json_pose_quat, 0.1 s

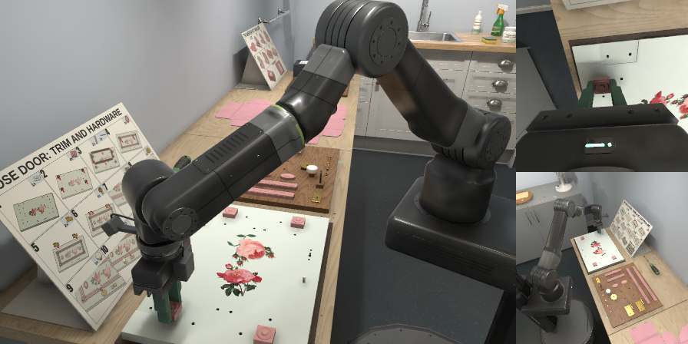R 377 601 34, 0 0 -100, 35 -94 0, 29. Base. Camera -24 922 545, 51 -73 -46, -82 -57 0
{"arm": {"position": [0.377, 0.601, 0.034], "rotation": [0.002, -0.985, -0.175, 0.002], "gripper": 0.029}, "base": [0.000, 0.000, 0.000]}

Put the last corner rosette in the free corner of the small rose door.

{"arm": {"position": [0.378, 0.602, 0.033], "rotation": [0.000, -0.984, -0.177, 0.001], "gripper": 0.000}}
